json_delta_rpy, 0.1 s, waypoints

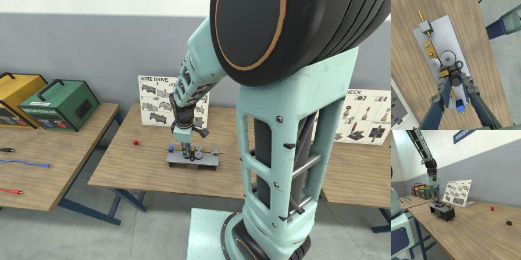R 343 216 134, 0 0 -100, -100 9 0, 25. Base. Camera -3 142 692, 64 6 -76, 10 -100 0

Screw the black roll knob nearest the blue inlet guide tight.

{"arm": {"position": {"x": 1.4, "y": 1.8, "z": 0.3}, "rotation": {"roll": 0.1, "pitch": -0.5, "yaw": -8.5}, "grip": 0.26}, "base": {"forward": 0.5, "left": 0.0, "turn_left": 0.0}}
